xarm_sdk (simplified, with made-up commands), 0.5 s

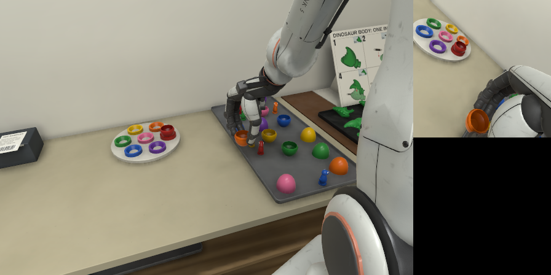R 521 -234 103, -1 1 -100, 99 -14 -1, 41, tips 22 35 176, 34 98 178, 8 97 178, -14 60 80, -31 59 72. Base. Camera 42 215 521, 70 -47 -55, -59 -81 -6
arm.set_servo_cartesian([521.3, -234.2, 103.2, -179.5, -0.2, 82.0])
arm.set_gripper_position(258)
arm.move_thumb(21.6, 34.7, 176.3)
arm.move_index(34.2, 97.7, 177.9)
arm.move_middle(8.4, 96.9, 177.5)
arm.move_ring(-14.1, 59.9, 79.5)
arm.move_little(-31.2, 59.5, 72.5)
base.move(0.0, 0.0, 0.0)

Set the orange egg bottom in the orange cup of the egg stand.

arm.set_servo_cartesian([614.3, -203.4, 103.8, -180.2, 0.0, 75.0])
arm.set_gripper_position(166)
arm.move_thumb(22.2, 44.1, 174.1)
arm.move_index(33.1, 92.9, 177.0)
arm.move_middle(8.8, 92.6, 176.1)
arm.move_ring(-14.3, 60.4, 79.0)
arm.move_little(-30.7, 59.5, 72.5)
base.move(0.0, 0.1, 0.0)
